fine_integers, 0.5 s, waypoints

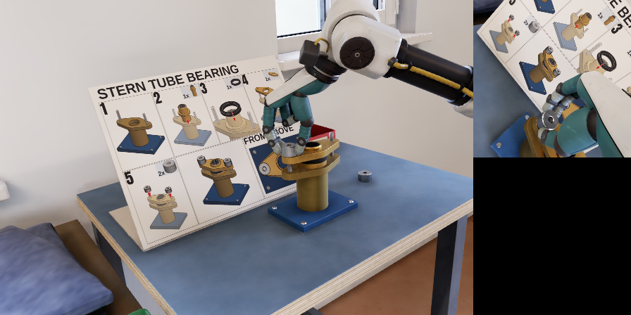R 411 -338 143, 0 0 -100, 91 -41 0, 20, tips 15 29 124, 24 63 125, 6 63 125, -10 43 56, -22 42 51. Base. Camera 340 350 383, 22 -91 -34, -98 -20 -9
41120,-33776,14347,-26317,-17124,-77,1960,1502,2879,12413,2405,6337,12507,626,6342,12452,-1006,4314,5578,-2188,4173,5085,0,0,0

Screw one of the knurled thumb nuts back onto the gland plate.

41095,-33812,14315,-27152,-15778,-95,483,1684,4414,11987,2252,5498,12239,578,5698,12209,-999,4272,5578,-2122,4090,5165,0,-2,-1
